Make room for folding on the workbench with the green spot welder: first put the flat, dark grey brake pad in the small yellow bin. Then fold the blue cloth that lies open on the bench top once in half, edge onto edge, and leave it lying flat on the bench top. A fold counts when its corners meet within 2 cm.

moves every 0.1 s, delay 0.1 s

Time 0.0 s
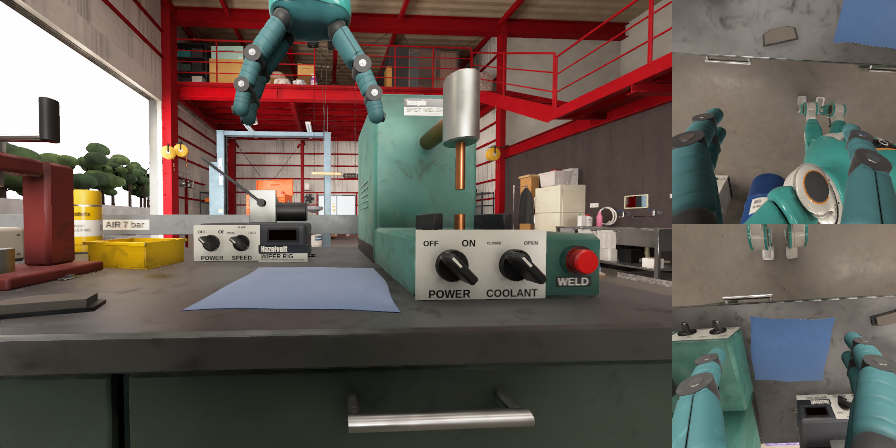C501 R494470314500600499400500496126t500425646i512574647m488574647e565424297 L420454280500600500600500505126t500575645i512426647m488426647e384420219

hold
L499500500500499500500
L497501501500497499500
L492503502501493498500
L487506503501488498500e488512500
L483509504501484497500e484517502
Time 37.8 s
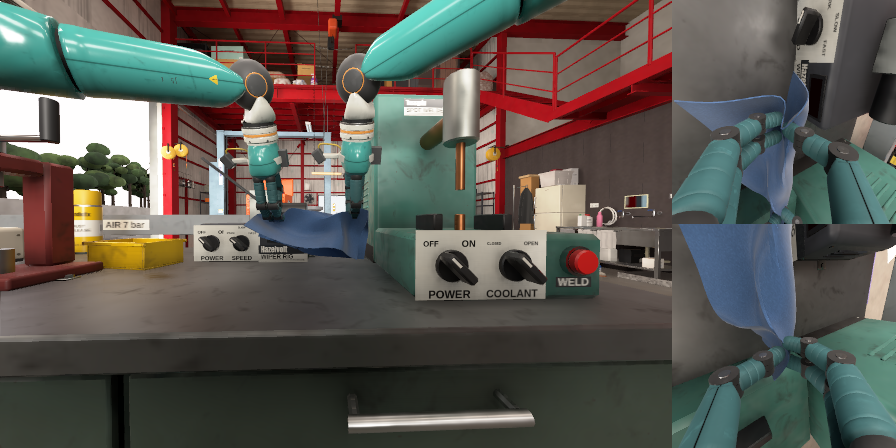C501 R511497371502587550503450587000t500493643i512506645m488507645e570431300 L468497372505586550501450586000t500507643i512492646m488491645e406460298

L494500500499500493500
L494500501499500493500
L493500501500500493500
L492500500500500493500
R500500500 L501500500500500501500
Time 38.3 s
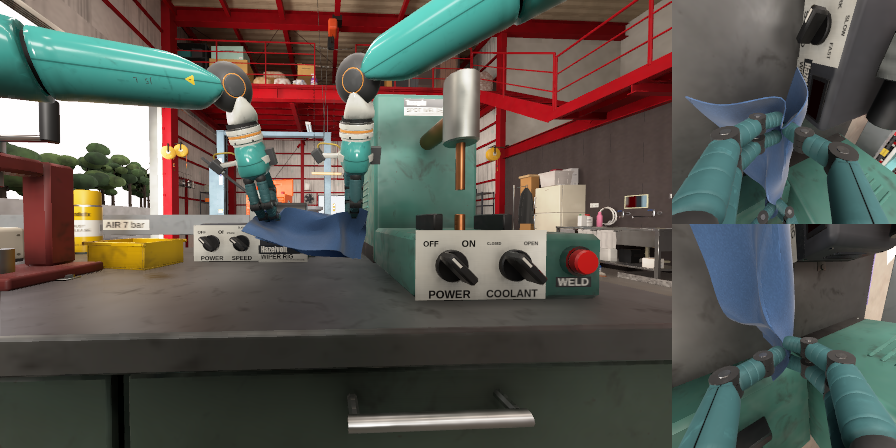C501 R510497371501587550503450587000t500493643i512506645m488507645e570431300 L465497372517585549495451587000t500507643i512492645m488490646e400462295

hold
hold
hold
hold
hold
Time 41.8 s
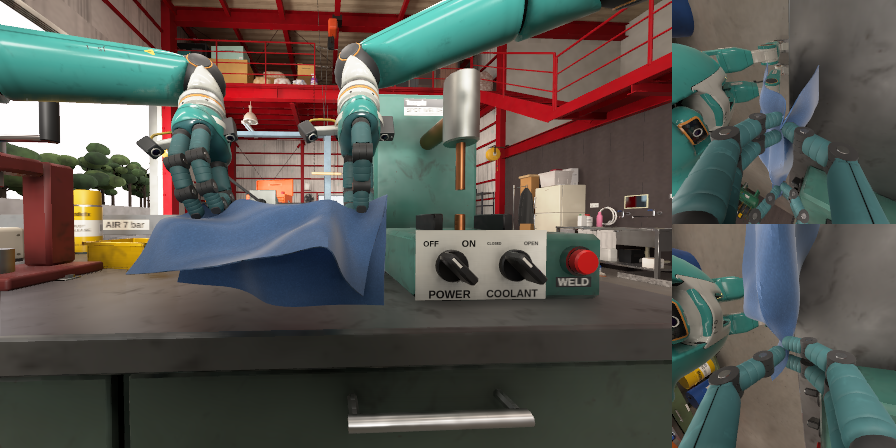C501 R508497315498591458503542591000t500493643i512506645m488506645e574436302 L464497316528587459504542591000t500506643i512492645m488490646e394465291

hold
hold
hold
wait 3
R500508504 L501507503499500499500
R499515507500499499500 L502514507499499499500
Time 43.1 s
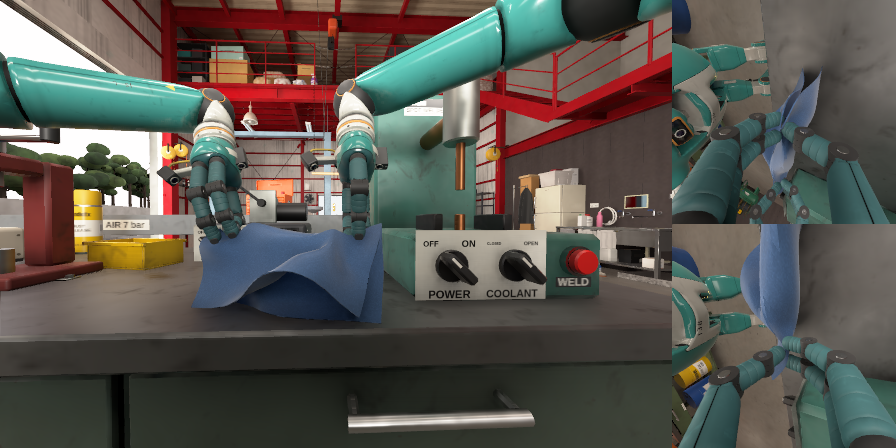C501 R508506325499591458503542591000t500493643i512506645m488506645e569443306 L465506327530586458504543590000t500506643i512492645m488490646e400470295

R501509526 L501509526
R501511526 L501511525
R501513526 L501512526
R501514525501500499500 L501514525501500501500
R501515523503500499500 L501515523503500502500
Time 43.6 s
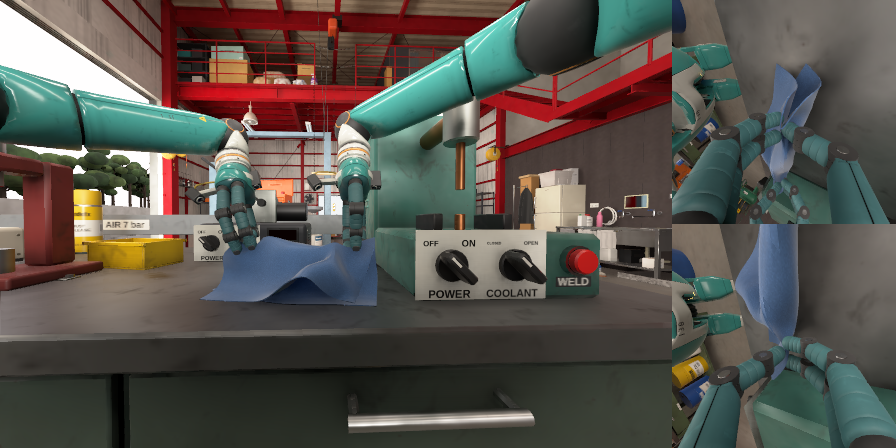C501 R508512340499591458503542591000t500493643i512506645m488506645e560451309 L465512341529586458504543590000t500506643i512492645m488490646e411472301

R501516521504500500500 L501515521504500502500
R500515520503500500500 L501514520504501502500
R500514518502500500500 L501513518
R500511515502500500500 L501511516
R501509513 L501510514501500500500
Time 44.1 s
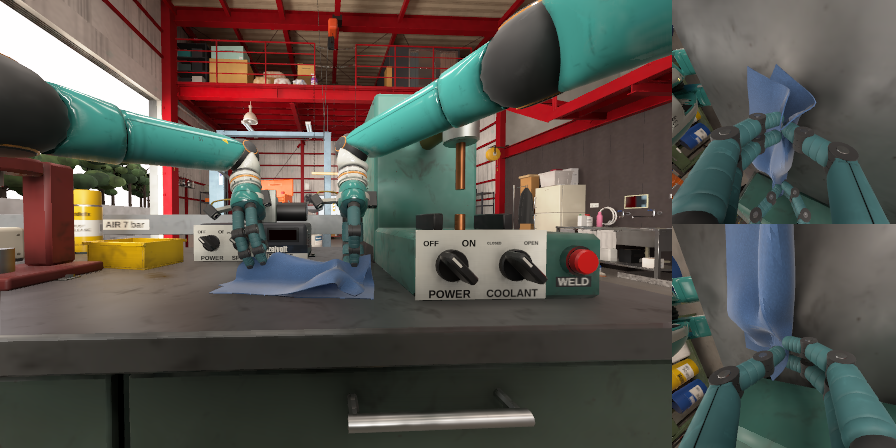C501 R509520350499592462503538592000t500493643i512506645m488506645e552459311 L466519351527588461504539592000t500506643i512492645m488490646e422473305

R501508511 L501509512
R500505507 L500505507
hold
R500500500 L500500500
hold
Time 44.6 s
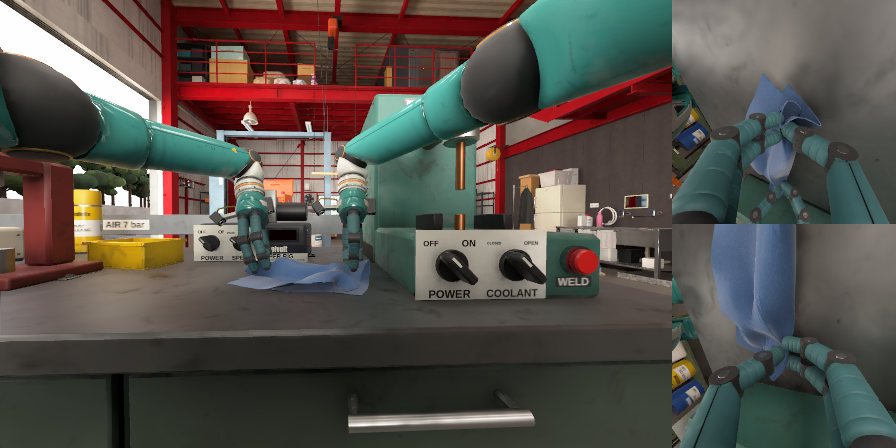C501 R509522353499593462503538593000t500493643i512506645m488506645e548462311 L466521354527589462504538592000t500506643i512492645m488491646e426474306

hold
hold
R500492497 L500492497
R500483493e509482499 L500483493
R500472488 L499473488501500501500
R499466484 L499466484
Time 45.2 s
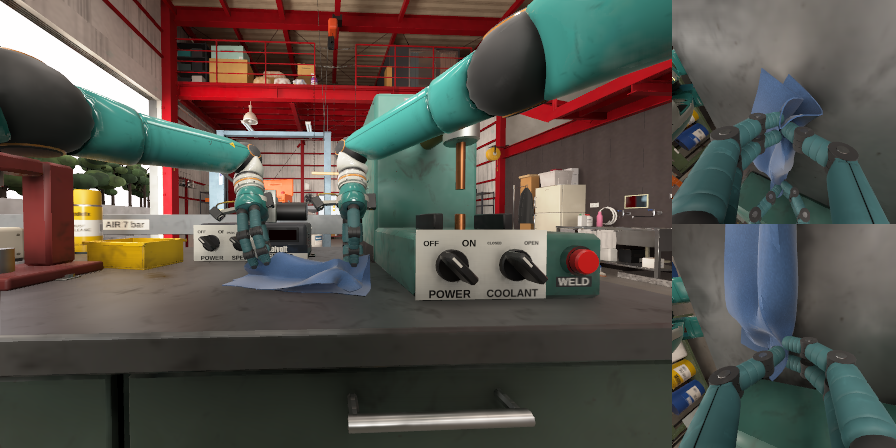C501 R509517351499593463503537593000t500493643i512506645m488506645e551455310 L466516352527589462504538592000t500506643i512492645m488491646e421470305

R499465479 L499465478e476480491
R499468473499500500500 L499469472499499500500e472478488
R499475465497500500500 L498477464497499500500e471485487
R499483460494500501500 L498484459495500500500
R499491458493500501500 L498491457493500500500
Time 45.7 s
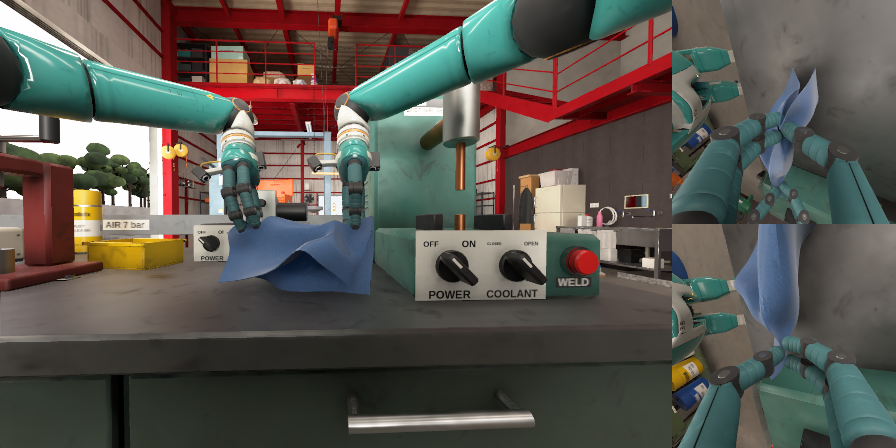C501 R508500336499592461503539592000t500493643i512506645m488506645e564442306 L465500337526589462502539592000t500506643i512492645m488491646e407462298

R499496456494500500500e521491493 L498496456493500500500
R498496455494500500500e517489492 L498496455493500500500
R498496455494500500500 L498496454494500500500e477497485
R498495455494500500500 L498495455494501500500
R499498456494500501500 L498497457493501500500
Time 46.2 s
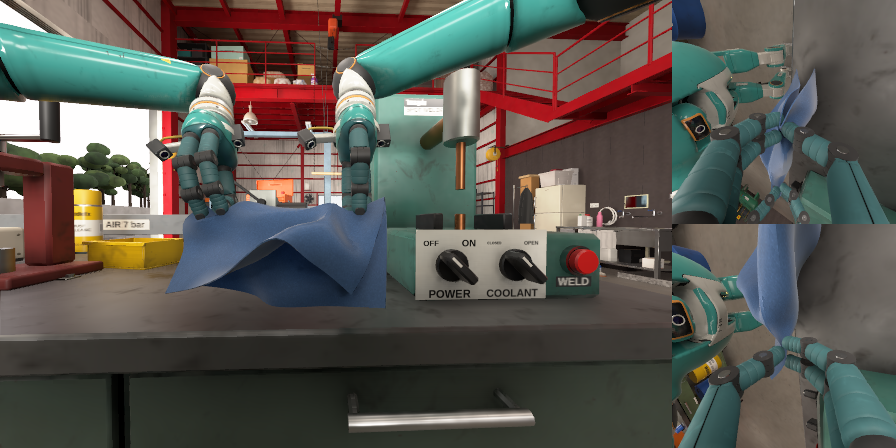C501 R507497311499587451503549587000t500493643i512506645m488506645e574437303 L464497312525584453502548588000t500506643i512492645m488491646e394461290

R499503460494500501500 L499503460494500500500
R499510466495500500500e507501499 L499511466495500500500
R499520478e502505502 L499520478
R499528490498500500500e499510505 L499528490498500499500
R500532496 L500532496
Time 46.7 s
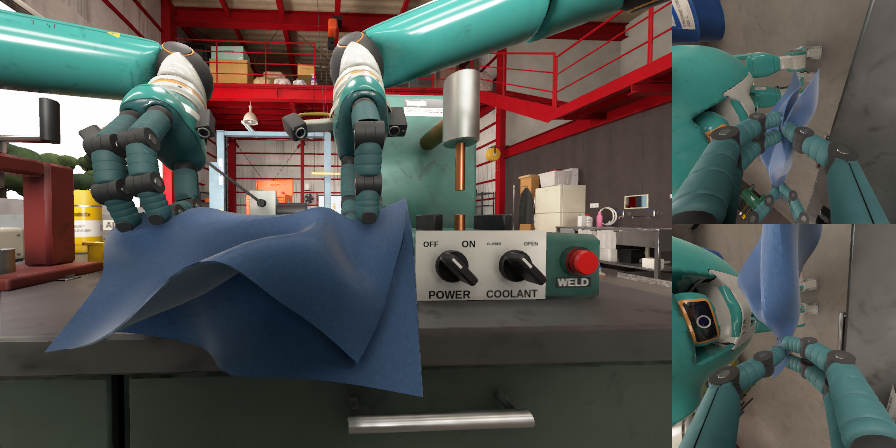C501 R507503293499583445503555583000t500493643i512506645m488506645e577439303 L464503294525581446503555584000t500506643i512492645m488491646e387465285

R500531498 L500531498
R500527498 L500526498
R500520499 L500519499
R500510500 L500510499
L500503500
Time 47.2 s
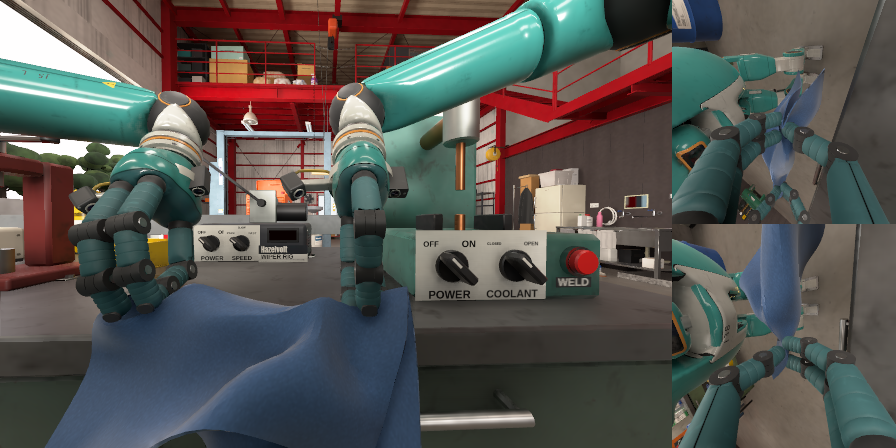C501 R507517292498583444503556583000t500493643i512506645m488506645e576445306 L464517293525580445503556583000t500506643i512492645m488491646e386470285

hold
R500500500 L500500500500499500500
hold
hold
hold
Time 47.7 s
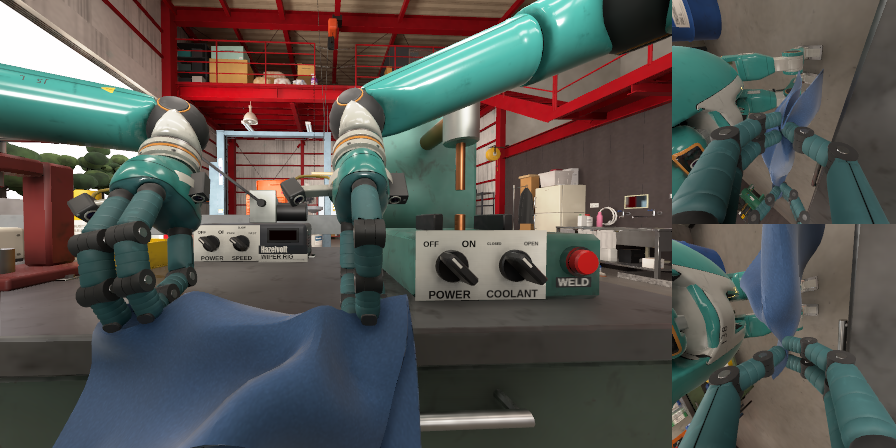C501 R507517292498583444503556583000t500493643i512506645m488506645e576446306 L464517293526580446502556583000t500506643i512492645m488491646e386470285

hold
hold
hold
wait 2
R501503508 L500503509
R501507516500501500500 L500505517
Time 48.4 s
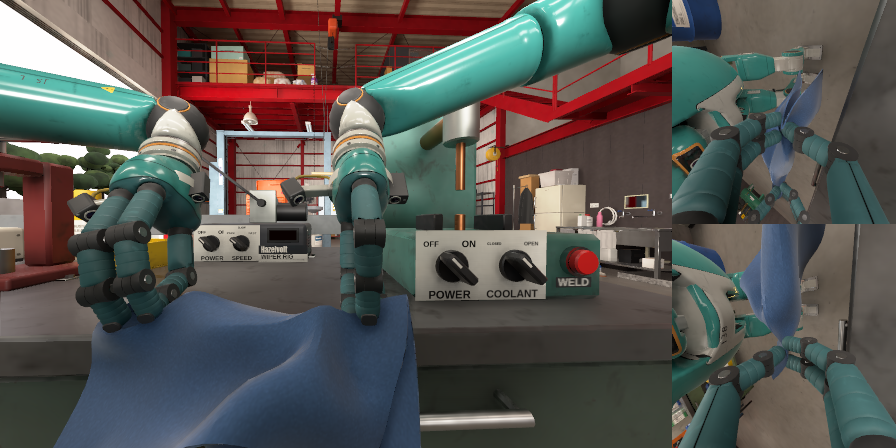C501 R507517292498583444503556583000t500493643i512506645m488506645e576446306 L464517293526580446502555583000t500506643i512492645m488491646e386471285

R501508523e494505503 L500506523
R501507527 L501506528
R501504530501500500500 L501504531500500500500
R501503531 L501502532
R501501532 L501501532
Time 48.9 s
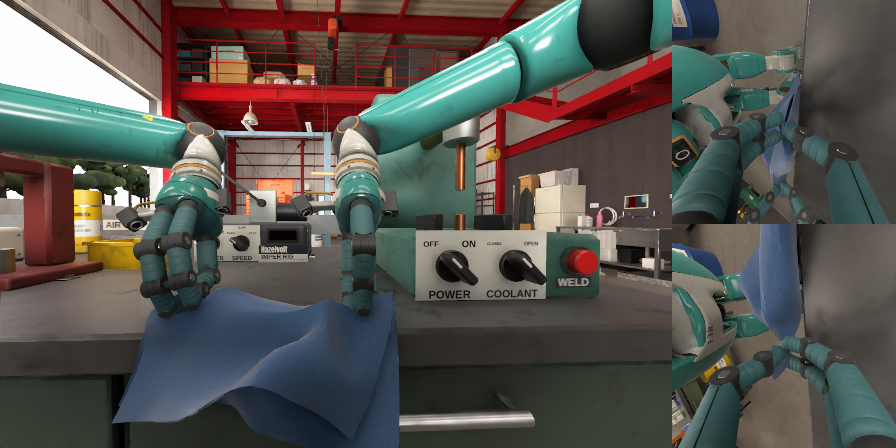C501 R507521306498583444503556583000t500493643i512506645m488506645e573450308 L464520308526580445502556583000t500506643i512492645m488491646e394474292

R501501532 L501501532
R502501532e486508504 L501502532
R502502532e483507504 L502502532e522498513
R501502530e482507503 L502501530501500500500
R501501529502500500500 L501500529502500500500
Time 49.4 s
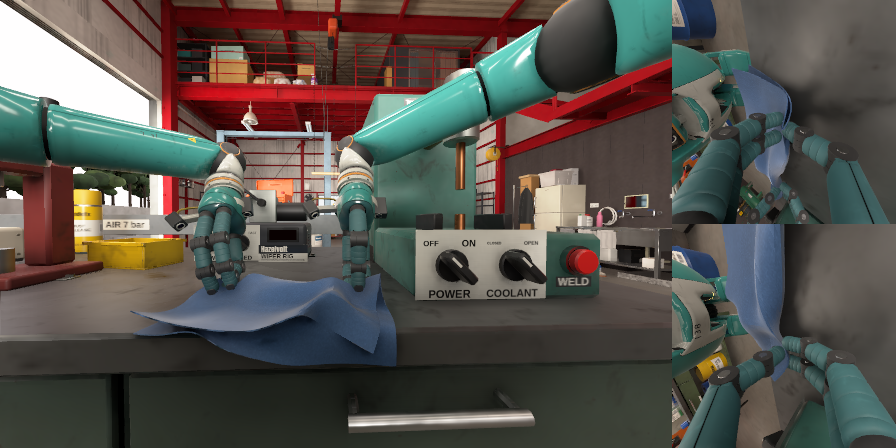C501 R508521324498583444503556583000t500493643i512506644m488506645e564455310 L465521326526580445502556583000t500506643i512492645m488490646e406474299

R501501527503500500500 L501501527503501501500
R501501526504500500500 L501501526504501502500
R501500525504500500500 L501501526505501501500
R501501524504499499500 L501501525504500501500
R500501522504500499500 L501501522504500501500
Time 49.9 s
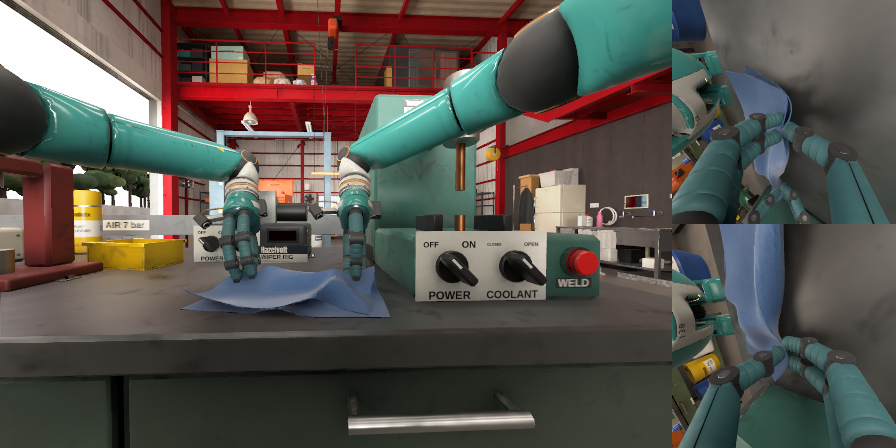C501 R509522339497586449503551586000t500493643i512506644m488506645e555460311 L465522341524583449503551586000t500506643i512492645m488491646e419473304

R500501518503500500500 L501500517503501501500
R501500510 L501500510
L500500504501500501500
hold
hold
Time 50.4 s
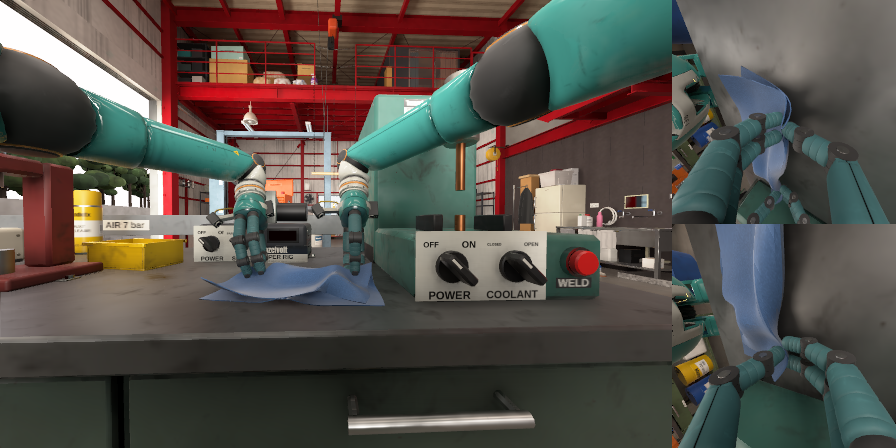C501 R509522345498587451503549587000t500493643i512506644m488506645e550462311 L466522347522585452503549587000t500506643i512492645m488491646e425473306

hold
hold
hold
hold
hold
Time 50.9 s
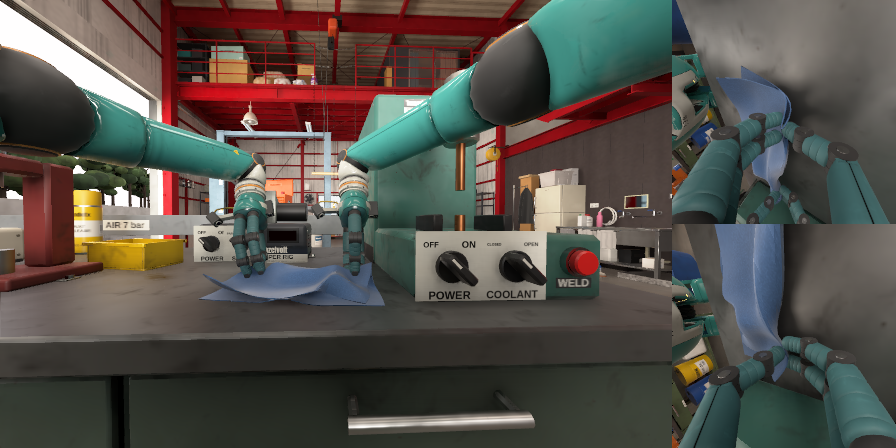C501 R509522345498587452503548587000t500493643i512506644m488506645e550462311 L465522347522585452503549587000t500506643i512492645m488491646e425473306

hold
hold
R500500502501500500500t500514492i500489495m500489495 L500499501501500500500t500486493i500512495m500514494
R500499503503500499500t500503497i500499498m500499498 L500499503502500499500t500497497i500502498m500504497
R500498503503500499500t500489501i500512501m500511501 L500498504503500499500t500512502i500490501m500492500
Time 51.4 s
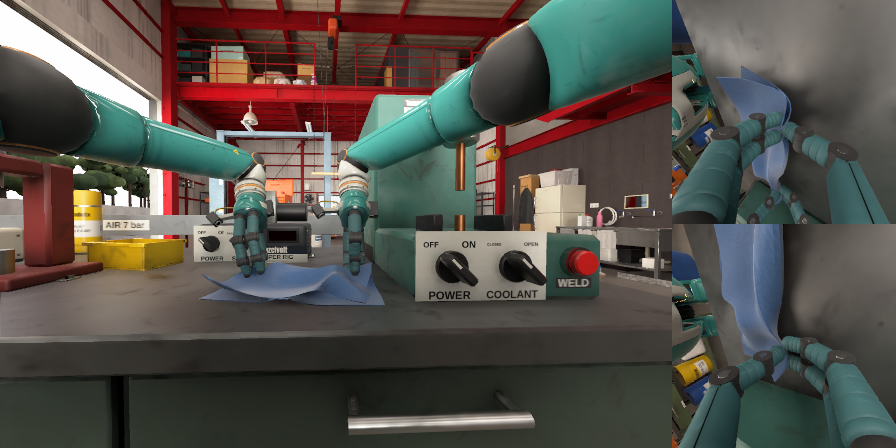C501 R509522346498588453503547588000t500492643i512506644m488507645e550462311 L466521348523586453503547588000t500507643i512492645m488490646e424472306

R500498504503500500500t500484502i500517502m500516501 L500498504503500500500t500517502i500486501m500487500
R500498504503500500500t500482503i500518503m500517502 L501498504503500500500t500518503i500485502m500485502
R500497504503500500500t500490502i500510502m500510502 L501498504503500500500t500510501i500491501m500491501
R500498504503500500500t500497501i500503501m500503501 L500498504503500500500t500503501i500497501m500497501
R500499503503500500500 L500499503503500501500i500499500
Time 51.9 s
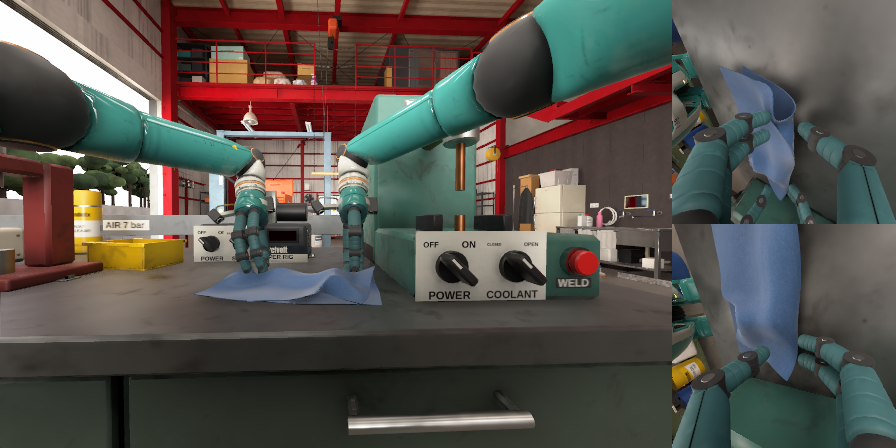C501 R509521348498591458504542591032t500475646i512524647m488524647e551460311 L466520350523588458503542591031t500525645i512477647m488477647e424471305

R500499503505500500500 L501499503505500502500
R500499503508500500500 L501499503508501504500
R500499504511500499500e515482496 L500499503511502506500
R500499505514500499500e516478495 L501499504513502506500
R500499505516500499500e518479495 L501499505515501507500
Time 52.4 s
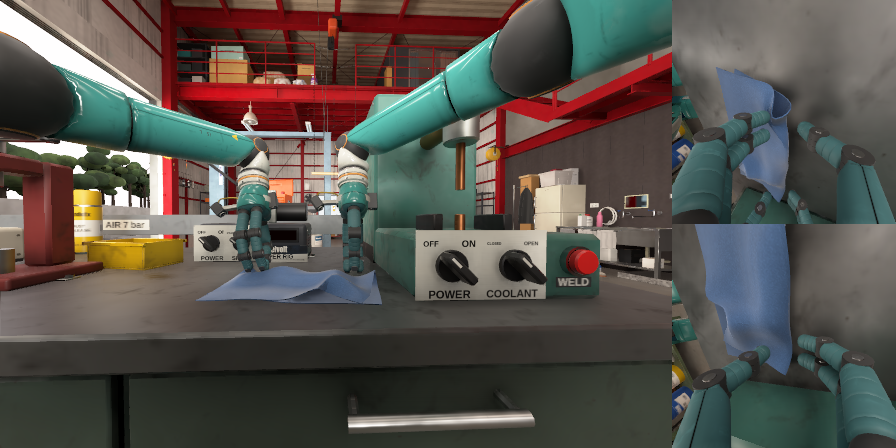C501 R509521351500597475504525597030t500476646i512523647m488523647e558452310 L466520352514595474502526596030t500524646i512476647m488477647e419468304

R501499506516500499500e516480494 L502499506515501508500
R500500505515500500500 L502500505514502507500
R500502503513500500500 L500502504512502506500
R500503503508500500500 L500503503509501504500
R501507504504500500500 L500506503505501503500
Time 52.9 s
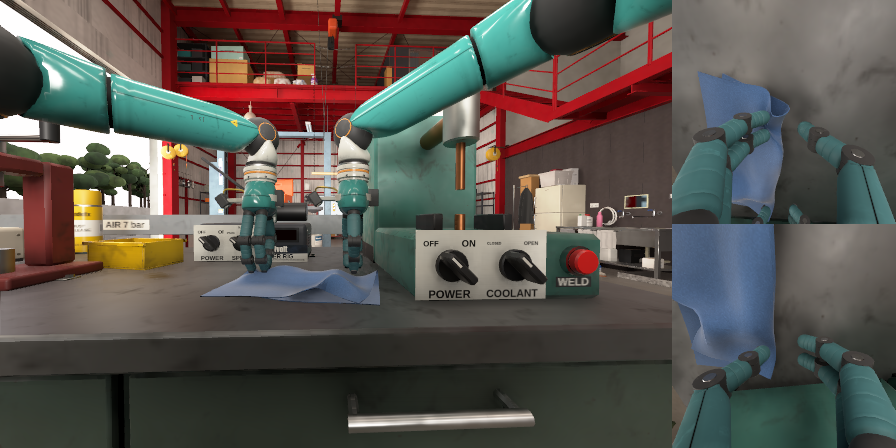C501 R509521354500600500504500600030t500476646i512523647m488523647e564444307 L466520355502600497503502600030t500524646i512476647m488477647e414464302

R501509503502500500500 L500508503
R501508501 L500508502i500501500
R502504501 L498505500
R502500500 L497502500
R501495500 L497498500
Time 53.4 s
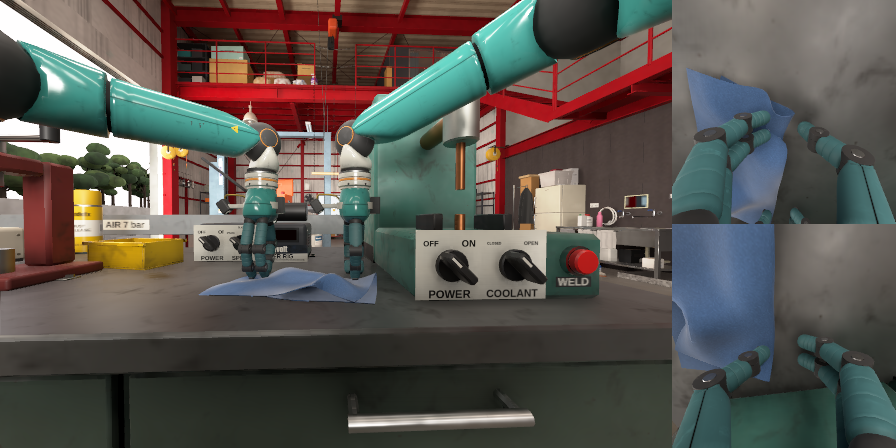C501 R510524355500600501504499600030t500476646i512523647m488523647e565446308 L465523356500600499504501600030t500524646i512477647m488478647e414465302

R501490500 L498492500m500499500
R501482500 L500482500
R500476499 L500475500
R500476500 L500475500
R500481500e499490496 L500481500
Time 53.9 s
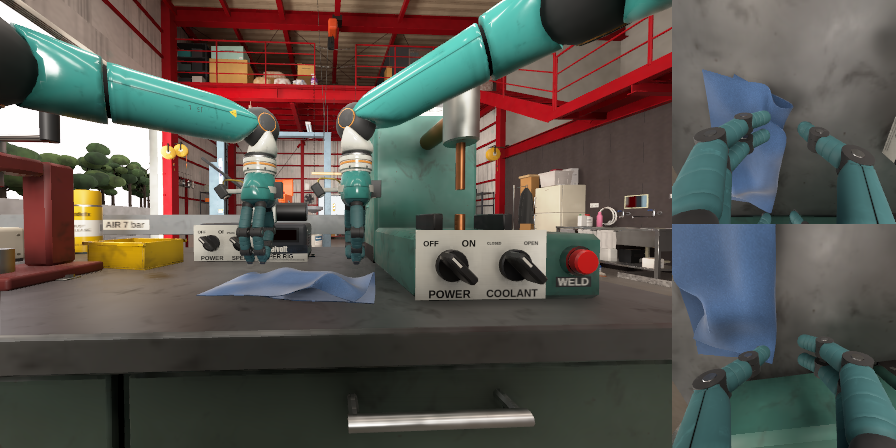C501 R510514355500600502504498600030t500476646i512523647m488523647e566442306 L465513356500600499504501600030t500524646i512477647m488477647e415460302

R500490500 L500490500
hold
hold
hold
R498501497501500500500t500496500i500504500m500504500 L497500492t500504500i500496500m500497500
R496501495502500500500t500488500i500512500m500512500 L494500483499500500500t500512500i500488500m500488500
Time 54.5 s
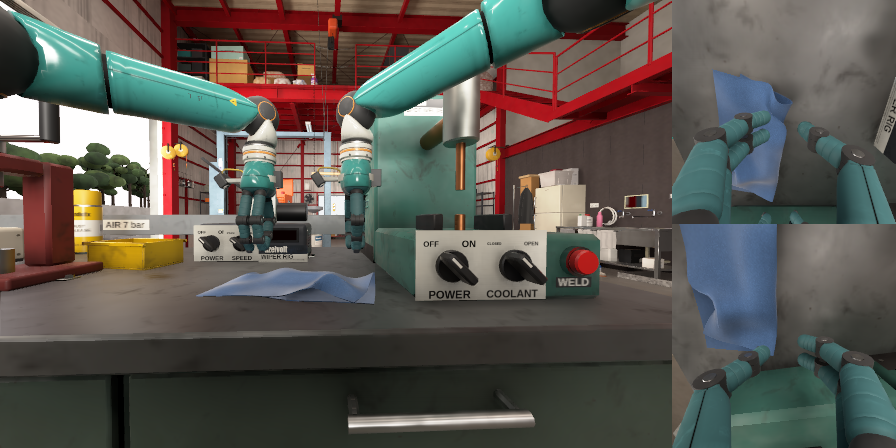C501 R510512354500600502504498600031t500475646i512524647m488523647e566440305 L464511355500600499504501600031t500525646i512477647m488476647e413459301

R494500493502500500500t500480500i500520500m500520500 L489500474498499500500t500520500i500480500m500480500
R493501492502500500500t500475500i500525500m500525500 L486501466497500501500t500524500i500476500m500476500
R493501491503500500500t500474500i500527500m500527500 L485501462497500501500
R493501491503500500500t500480499i500521499m500521499 L485501461497500500500
R493501491503500500500t500487499i500513499m500513499 L485504462497500500500t500503499e474496482
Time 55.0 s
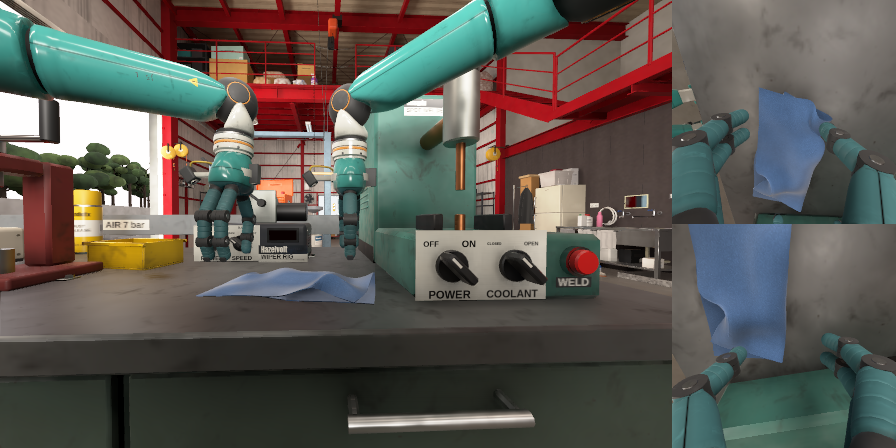C501 R506512350500600507504493600097t500443646i512556647m488556647e566437304 L457511336500600495504505600083t500551646i512451647m488451647e399458293

R493502491502500500500 L486508464496500500500
R493501491502500500500 L489512468
R493501492503500500500 L491516474
R494501493 L493516481
R496501495501500500500 L496513487
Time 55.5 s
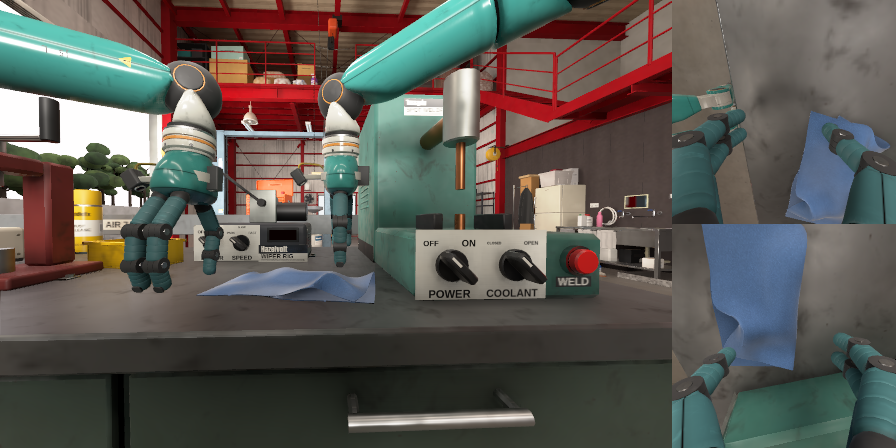C501 R502513345500599511504489599108t500437645i512562647m488562647e565435303 L451518320500600492504508600084t500551645i512450647m488450647e388459285

R498501497 L499507494
hold
hold
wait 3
L500499500
Re498497499
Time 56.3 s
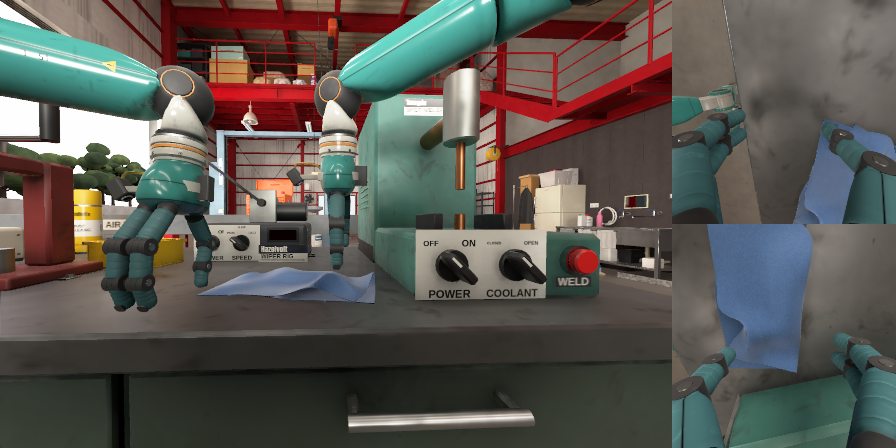C501 R502513344500599512504488599108t500437645i512562647m488562647e565435303 L451520319500600492504508600085t500551645i512450647m488450647e388460285

hold
hold
hold
L500501500
L501503501
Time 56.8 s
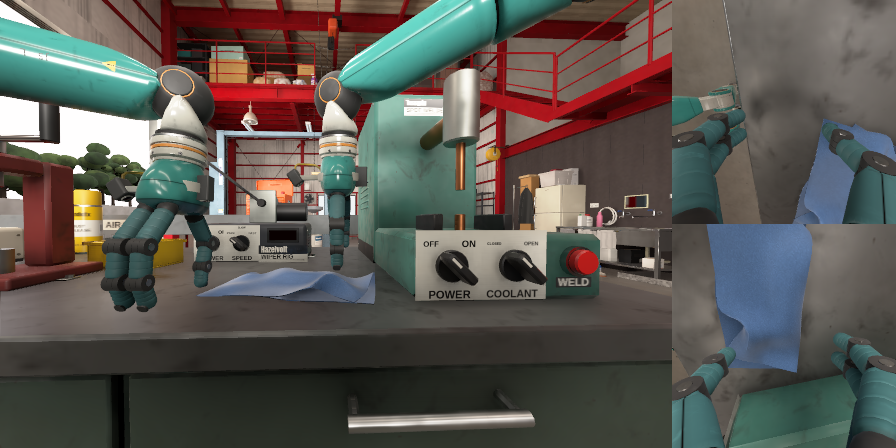C501 R502513344501599512504488599108t500437645i512562647m488562647e565434303 L451520319500600492504508600085t500551645i512450647m488450647e387460285

L502505503
L501506502
L500505500
L500503500
hold
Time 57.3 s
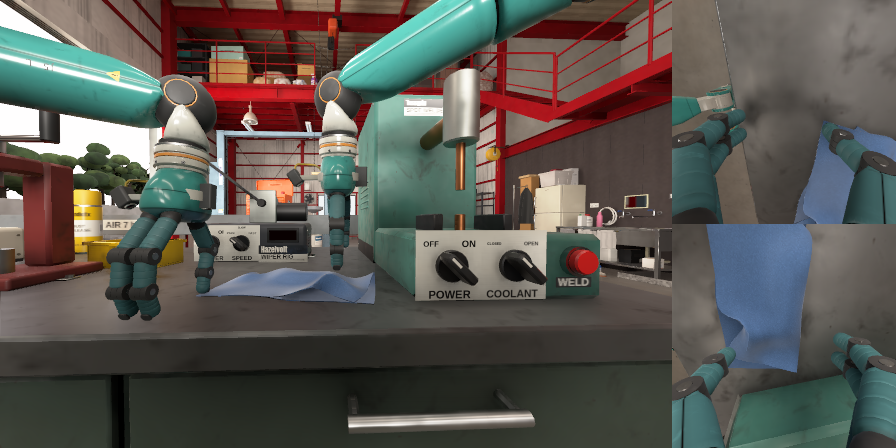C501 R502513344500599512504488599108t500437645i512562647m488562647e565434303 L451523319500600492504508600085t500551645i512450647m488450647e388461285

L501501500
L500502500
L500502502
L500502504
L501502507
L501502509
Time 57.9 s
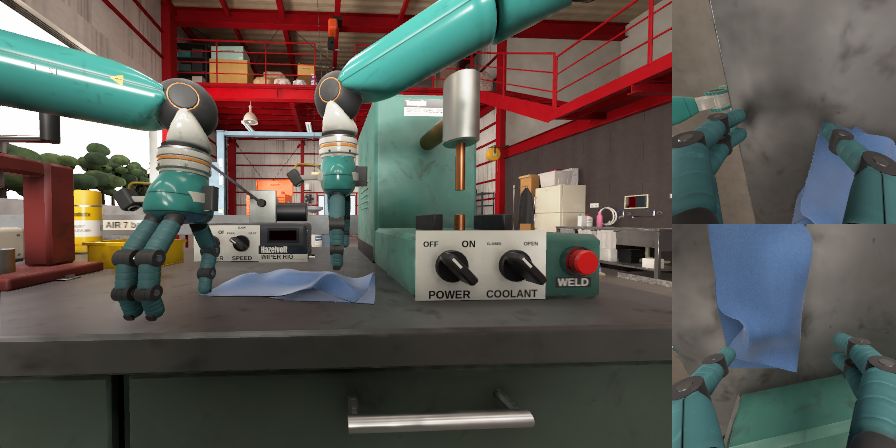C501 R502513345500599512504488599108t500437645i512562647m488562647e565434303 L452523321500600492504508600084t500551645i512450647m488450647e389462286

L500502510t500502501
L500502509
L501502508
L501502508
L500502508t500502500
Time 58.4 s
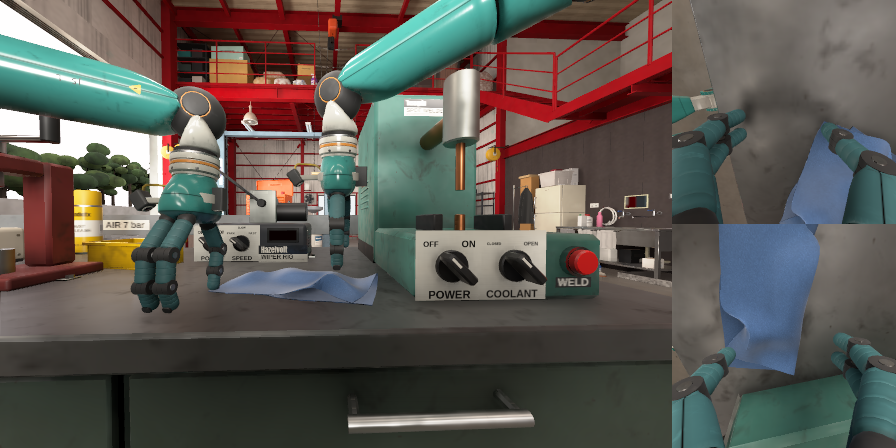C501 R502513345500599512504488599108t500437645i512562647m488562647e565434303 L452523326500600492504508600084t500551646i512450647m488450647e391462288

L499502506t500503500
L499502504
hold
L500502500
hold
R500500500500499500500t500506500i500496500m500496500 Lt500501499
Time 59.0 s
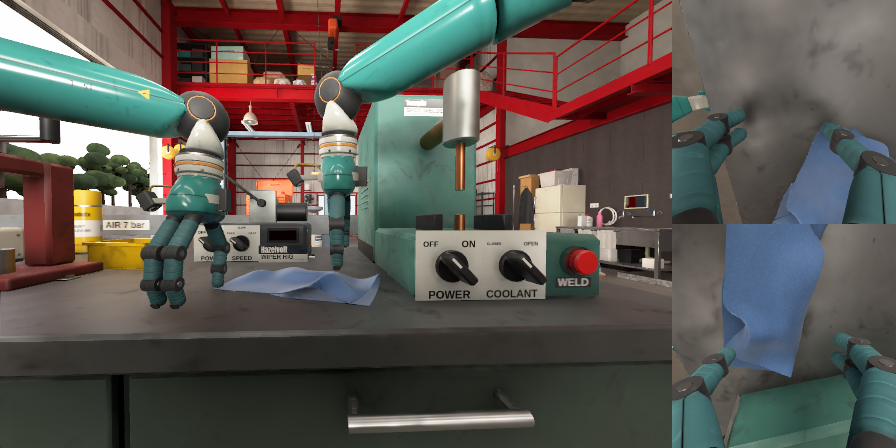C501 R502513344500599512504488599108t500437645i512562647m488562647e565434303 L452523328500600492504508600085t500552646i512450647m488450647e392462289

R500500499500497500500t500514500i500488500m500488500
R500500498500494500500i500488500
R500500496500489499500i500488500m500488500
R500500494499486499500t500504500i500488500m500488500
R500500493499484499500t500503500i500488500m500488500
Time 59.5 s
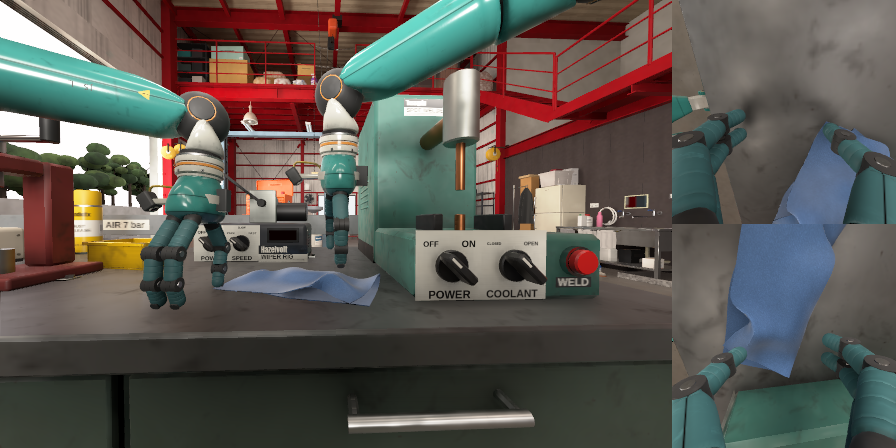C501 R502513343499599511488489599079t500450645i512546647m488547647e566435303 L452523328500600492504508600086t500552645i512450647m488450647e392462289

R501499493499482499500t500505500i500488500m500488500 Lt500500501
R501499492498482499500t500508500i500488500m500488500
R500500492498482499500t500509500i500495500m500495500e504500499
R500500493499482499500t500509500i500495500m500495500
R500499493499482499500t500501500i500499500m500499500
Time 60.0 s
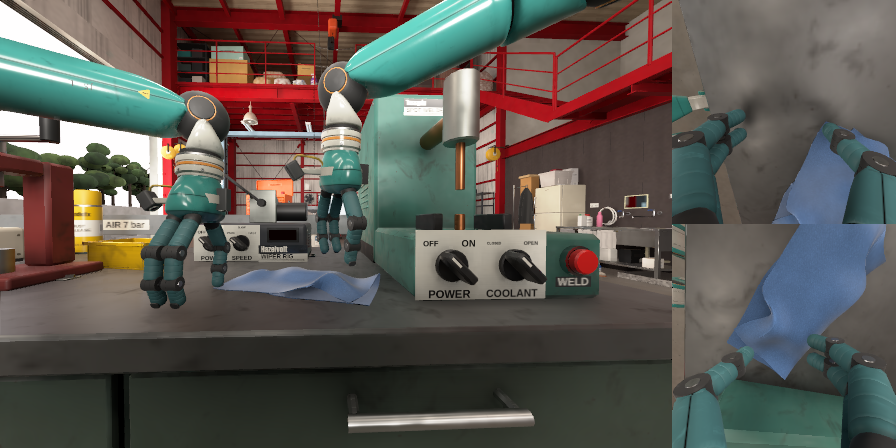C501 R502512338498600509455491589056t500460645i512533647m488533647e569435303 L452523328500600492503508600085t500552646i512450647m488450647e392462289

R500500493499482499500t500505499i500493499m500493499
R500500492499482499500t500503500i500499500m500498500
R500500492499482499500t500505500 Lt500499500
R500500493499482499500t500505500e502500500
R500500493498482499500t500507499i500495499m500495499
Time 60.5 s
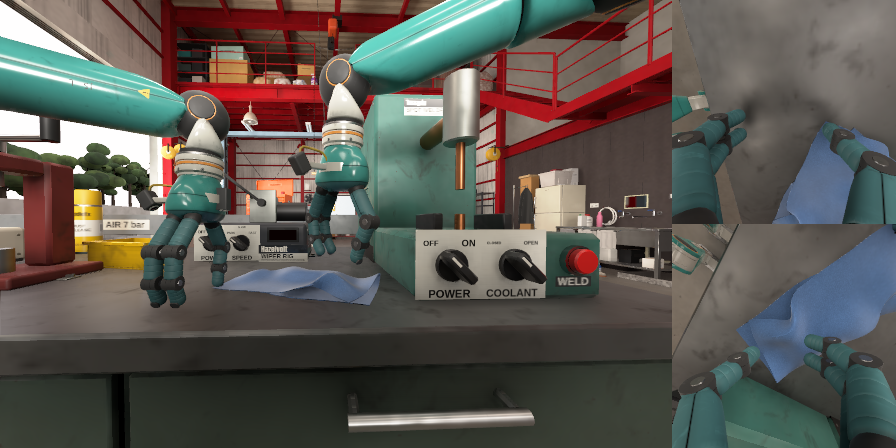C501 R502512334497600506427494568048t500466645i512531647m488530647e572437303 L452523328500600492503508600085t500552646i512450647m488450647e392462289

R500499492498482499500t500502500i500501500m500501500
R500500492499482499500i500501500
R500500493499482499500
R500501494499483499500
R500503494499483499500
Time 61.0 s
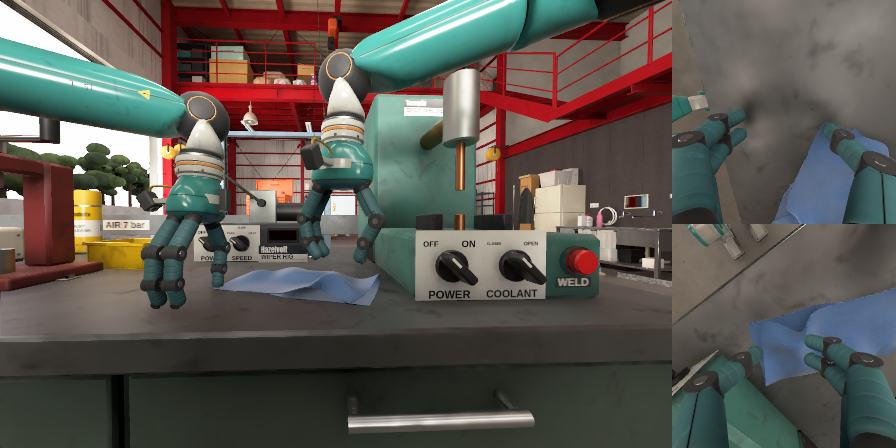C501 R502512330497600502408496539046t500468645i512531646m488531647e573439304 L452523328500600492504508600085t500552645i512450647m488450647e392462289

R500503495499485499500e500500500
R500504495499487499500
R500510493499490500500
R500516491500492500500
R500517492500494500500
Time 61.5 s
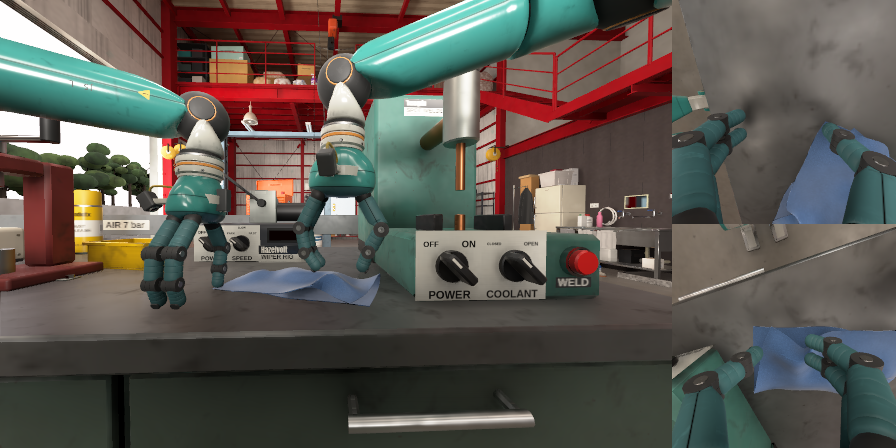C501 R502517326497600501401497517046t500468645i512531646m488531647e573441305 L452523328500600492504508600085t500552645i512450647m488450647e392462289

R500516494500495500500
R500510497500497500500
hold
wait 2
R501502500
R501505498
